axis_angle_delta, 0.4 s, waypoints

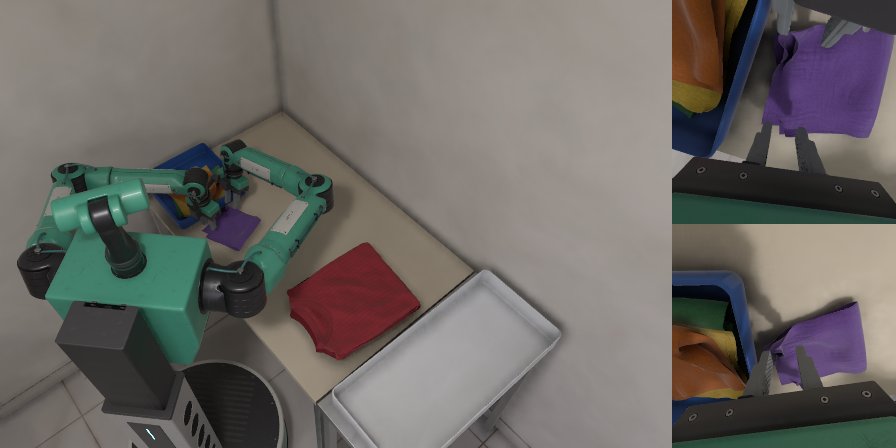R 609 -50 56, -23 13 -96, -55 -83 2, 31. L 510 7 52, -1 -2 -100, -49 -87 2, 30. Base. Camera -599 -552 1543, 61 7 -79, 11 -99 0

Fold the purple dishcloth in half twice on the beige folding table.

right position: -0.4 -0.6 1.5; rotation: 0.32 -0.64 0.70 1.4; gripper: 3.9
left position: -0.4 -0.5 1.6; rotation: 0.19 -0.17 -0.97 2.2; gripper: 3.8
base: 0.0 0.0 0.0
